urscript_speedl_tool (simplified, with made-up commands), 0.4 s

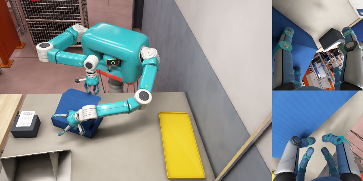R -212 923 916, -4 99 -10, 30 10 95, 24, tips 0 -16 122, 21 0 123, 0 21 123, -21 0 123. L -330 946 689, -72 67 18, -14 12 -98, 126, tips 0 73 123, 72 0 124, 0 -73 124, -72 0 124. Base. Camera 1061, 5 70 72, 100 -7 0

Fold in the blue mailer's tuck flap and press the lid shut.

right: speedl(in_tool([0.002, -0.039, 0.081, 0.55, -0.01, 0.00]), a=5)
right: rq_move(172)
right: set_thumb([0.000, -0.011, 0.001])
right: set_index([0.000, 0.000, 0.000])
right: set_middle([0.000, 0.000, 0.000])
right: set_ring([0.000, 0.000, 0.000])
left: speedl(in_tool([0.001, 0.003, 0.000, 0.00, 0.00, 0.00]), a=5)
left: rq_move(0)
left: set_thumb([0.000, 0.000, 0.000])
left: set_index([0.002, 0.000, -0.001])
left: set_middle([0.000, 0.001, -0.002])
left: set_ring([0.000, 0.000, 0.000])
set_base([0.000, 0.000, 0.000])
